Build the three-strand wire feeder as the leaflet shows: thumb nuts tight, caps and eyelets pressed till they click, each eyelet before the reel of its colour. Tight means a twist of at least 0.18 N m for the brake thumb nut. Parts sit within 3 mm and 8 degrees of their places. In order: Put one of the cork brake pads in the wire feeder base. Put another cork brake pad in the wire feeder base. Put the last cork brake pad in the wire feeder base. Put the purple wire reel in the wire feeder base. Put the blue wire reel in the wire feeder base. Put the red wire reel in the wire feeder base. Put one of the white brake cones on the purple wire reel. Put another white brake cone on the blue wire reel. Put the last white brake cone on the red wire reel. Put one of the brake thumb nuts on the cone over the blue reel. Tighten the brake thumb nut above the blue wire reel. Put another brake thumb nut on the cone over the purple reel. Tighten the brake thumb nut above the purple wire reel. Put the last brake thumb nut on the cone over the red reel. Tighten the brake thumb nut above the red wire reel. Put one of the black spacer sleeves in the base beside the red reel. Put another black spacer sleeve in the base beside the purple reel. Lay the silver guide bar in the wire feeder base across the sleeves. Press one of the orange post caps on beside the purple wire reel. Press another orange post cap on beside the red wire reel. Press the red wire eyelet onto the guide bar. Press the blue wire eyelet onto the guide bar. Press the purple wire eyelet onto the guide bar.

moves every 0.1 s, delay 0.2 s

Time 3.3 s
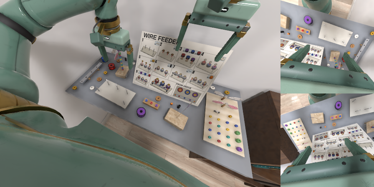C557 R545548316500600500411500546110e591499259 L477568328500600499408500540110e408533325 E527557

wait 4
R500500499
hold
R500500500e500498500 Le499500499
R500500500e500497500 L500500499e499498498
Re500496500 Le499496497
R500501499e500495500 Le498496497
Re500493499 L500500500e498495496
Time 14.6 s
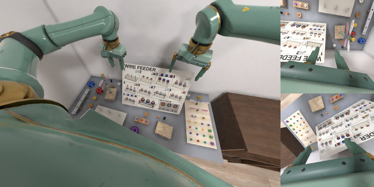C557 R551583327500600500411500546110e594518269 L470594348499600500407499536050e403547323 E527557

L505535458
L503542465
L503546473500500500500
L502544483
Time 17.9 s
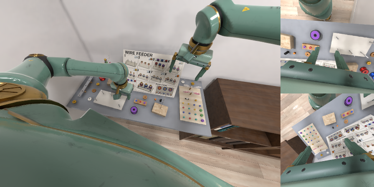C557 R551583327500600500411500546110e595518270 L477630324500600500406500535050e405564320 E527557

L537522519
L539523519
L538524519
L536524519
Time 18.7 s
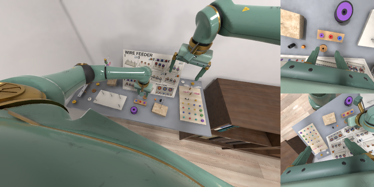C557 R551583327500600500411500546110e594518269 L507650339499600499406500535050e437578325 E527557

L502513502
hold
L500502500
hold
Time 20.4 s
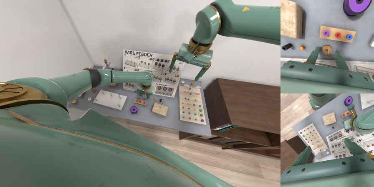C557 R551583327500600500411500546110e594518269 L510658341500600500406500535050e443583322 E527557

hold
L500501500
L500500500500500499460
L500500500500500499460
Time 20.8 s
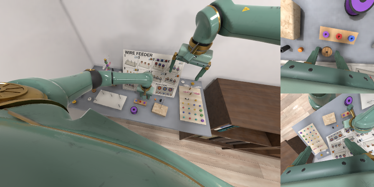C557 R551583327500600500411500546110e594518269 L510660341500600499406500535050e444584322 E527557

L500499500500500500467
hold
L500498499
L499492500
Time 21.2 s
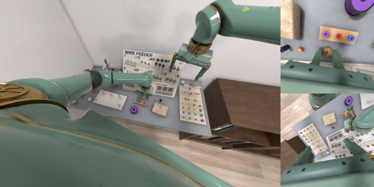C557 R551583327500600500411500546110e594518269 L510660341500600499406500535032e444584321 E527557

L496485500
L486480499
L474479497
L462481496
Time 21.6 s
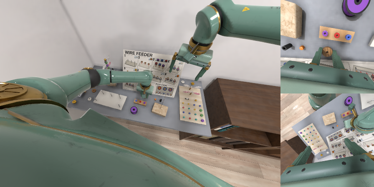C557 R551583327500600500411500546110e594518269 L509656341500600500407500535032e442583322 E527557

L454484495
L450486495
L448486495
L449485495
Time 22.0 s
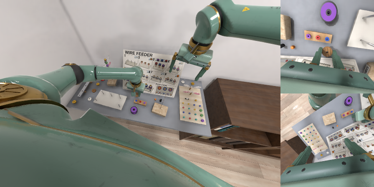C557 R551583327500600500411500546110e594518269 L492648340501600500407501535032e426577323 E527557

L451486495
L458489496
L467492497
L479498498
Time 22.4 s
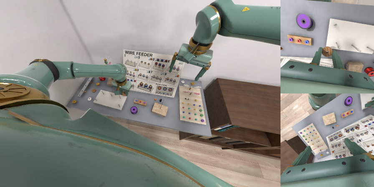C557 R551583327500600500411500546110e595518269 L471642338500600500406501535032e406568318 E527557

L488503499
hold
L498500500
hold
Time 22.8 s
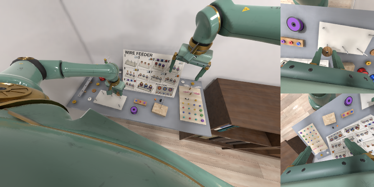C557 R551583327500600500411500546110e594518269 L462642337500600499406500535032e398563314 E527557

hold
L501501500
L502502500
L501502500
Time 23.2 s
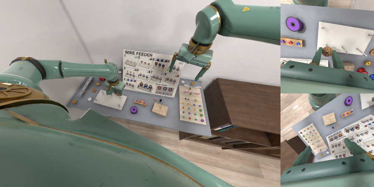C557 R551583327500600500411500546110e594518269 L462642337500600499406500535032e398563314 E527557

L501502500
L501503500
L500503500
hold
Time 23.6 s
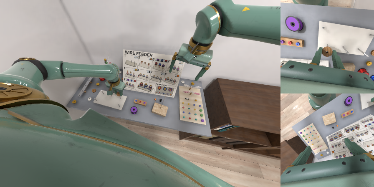C557 R551583327500600500411500546110e594518269 L463643337500600499406500535032e399564314 E527557

hold
hold
L500505499
L500513499
L500521499
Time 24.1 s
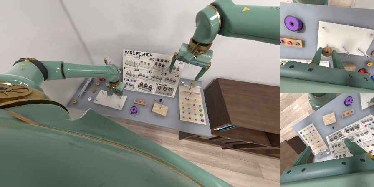C557 R551583327500600500411500546110e594518269 L463644337500600499406500535032e399564314 E527557

L499526499
L500524499
L500518499
L499511499
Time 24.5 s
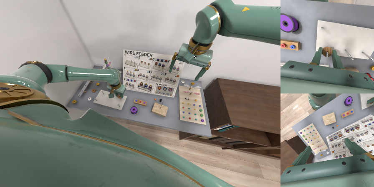C557 R551583327500600500411500546110e594518269 L463652337500600499406500535032e401568314 E527557

L499506500500500500515
L500502500500500500512
L500500500
hold
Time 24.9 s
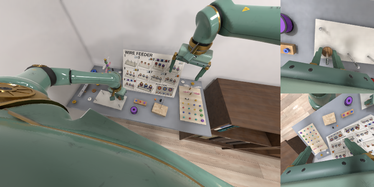C557 R551583327500600500411500546110e594518269 L463658337500600499406500535037e402571313 E527557

hold
hold
L500495500
L500490500
L500490500
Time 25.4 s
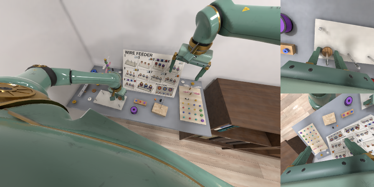C557 R551583327500600500411500546110e594518269 L463658337500600499406500535044e402571313 E527557

L500494499
L500497499
hold
hold
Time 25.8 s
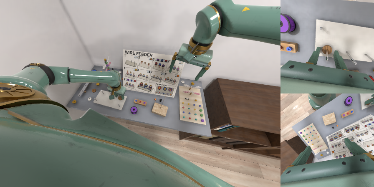C557 R551583327500600500411500546110e594518269 L463654337500600500407500535044e401569314 E527557

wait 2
Le498509493
Le498517487
Le499519485
Le500519485
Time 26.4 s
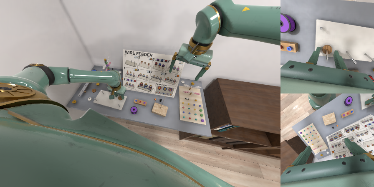C557 R551583327500600500411500546110e594518269 L463654337500600499406500535044e401571312 E527557

Le501520485
Le502520484
Le504521483
Le506523481
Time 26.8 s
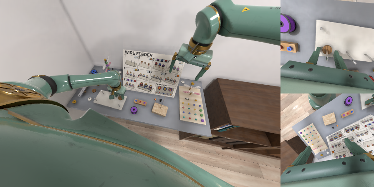C557 R551583327500600500411500546110e594518270 L463654337500600499406500535044e401579306 E527557

Le506518485
hold
L500500500
hold
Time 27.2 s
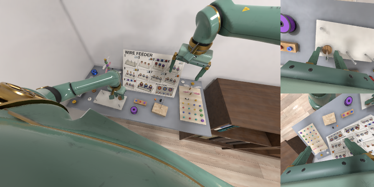C557 R551583327500600500411500546110e594518269 L463654337500600499406501535044e403588299 E527557

hold
L500490500500500500506
L499480500
L497469500
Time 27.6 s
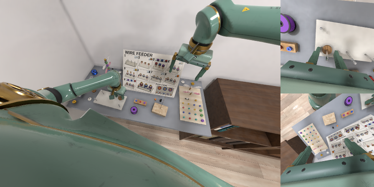C557 R551583327500600500411500546110e594518269 L463654337500600499406500535044e403588298 E527557

L493464501501500500500
L488469502
L483479502501500499500
L475491505501501499500e481483493
